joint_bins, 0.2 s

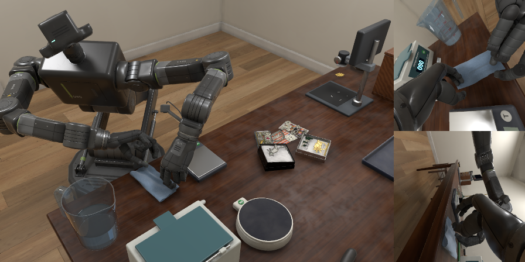R joints 119 -14 -84 59 -41 41 77, 531 349 32, 27 71 -65, -77 57 31, 23, tips 15 28 124, 24 66 125, 7 66 125, -10 40 66, -21 39 60. L joints -3 109 37 89 117 -63 -20, 592 440 19, -5 3 -100, -88 47 6, 20, tips 15 -30 124, 24 -64 125, 6 -65 126, -10 -40 66, -22 -39 60. Torso joints 23. Camera 1295 601 750, -78 -11 -61, -12 99 -1

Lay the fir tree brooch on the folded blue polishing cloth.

149 142 120 155 122 122 147 74 128 127 128 128 129 128 128 129 128 128 128 128 128 128 128 128 128 128 128 128 128 128 53 128 128 128 128 128 128 128 128 128 128 128 128 128 128 128 128
